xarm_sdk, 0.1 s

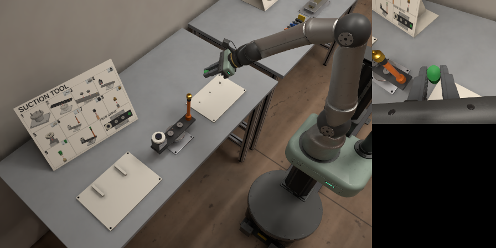R 154 -509 244, 44 -65 -62, -83 -56 0, 18. Base. Camera 971 69 1249, -45 -38 -81, -66 75 1
arm.set_servo_cartesian([153.7, -509.4, 243.9, 179.6, -51.4, -55.5])
arm.set_gripper_position(139)
base.move(0.0, 0.0, 0.0)

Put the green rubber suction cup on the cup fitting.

arm.set_servo_cartesian([200.0, -504.4, 266.9, 179.7, -51.3, -53.0])
arm.set_gripper_position(128)
base.move(-0.2, 0.0, 0.0)
